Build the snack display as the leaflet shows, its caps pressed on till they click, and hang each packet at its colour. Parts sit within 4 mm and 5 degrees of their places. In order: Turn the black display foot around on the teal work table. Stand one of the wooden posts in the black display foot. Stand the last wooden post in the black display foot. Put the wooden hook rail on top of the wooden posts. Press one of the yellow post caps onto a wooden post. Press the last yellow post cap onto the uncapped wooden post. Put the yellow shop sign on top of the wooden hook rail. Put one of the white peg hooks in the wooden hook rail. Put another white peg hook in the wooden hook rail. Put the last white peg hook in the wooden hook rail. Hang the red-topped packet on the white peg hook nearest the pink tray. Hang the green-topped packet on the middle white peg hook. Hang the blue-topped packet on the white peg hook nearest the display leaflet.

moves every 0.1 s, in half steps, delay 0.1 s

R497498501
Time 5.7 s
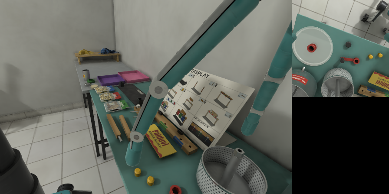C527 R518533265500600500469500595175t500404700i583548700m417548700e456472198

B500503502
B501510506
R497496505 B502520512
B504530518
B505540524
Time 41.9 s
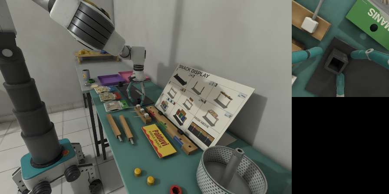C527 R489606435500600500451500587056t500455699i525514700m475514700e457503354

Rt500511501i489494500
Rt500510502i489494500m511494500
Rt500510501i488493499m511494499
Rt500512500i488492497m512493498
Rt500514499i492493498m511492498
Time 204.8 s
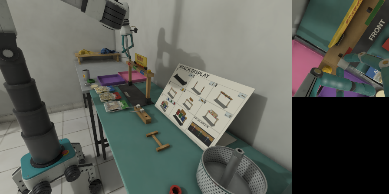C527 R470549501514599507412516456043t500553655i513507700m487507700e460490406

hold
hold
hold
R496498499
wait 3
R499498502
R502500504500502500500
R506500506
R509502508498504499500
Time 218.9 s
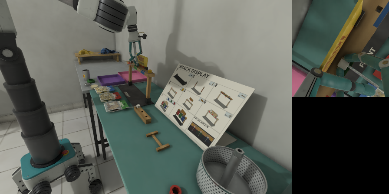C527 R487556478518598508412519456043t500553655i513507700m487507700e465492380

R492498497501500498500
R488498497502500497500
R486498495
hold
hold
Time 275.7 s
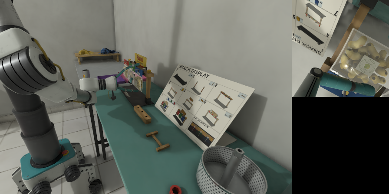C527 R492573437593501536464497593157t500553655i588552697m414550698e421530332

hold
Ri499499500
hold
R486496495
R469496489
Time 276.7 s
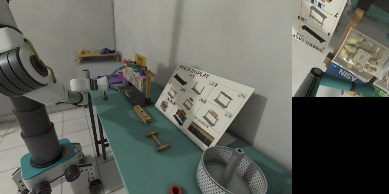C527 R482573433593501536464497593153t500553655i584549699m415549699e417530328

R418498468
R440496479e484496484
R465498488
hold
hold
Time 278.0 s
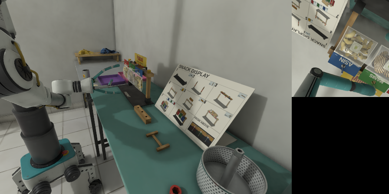C527 R463573426593501536464497593153t500553655i584549699m415549699e411530323

done
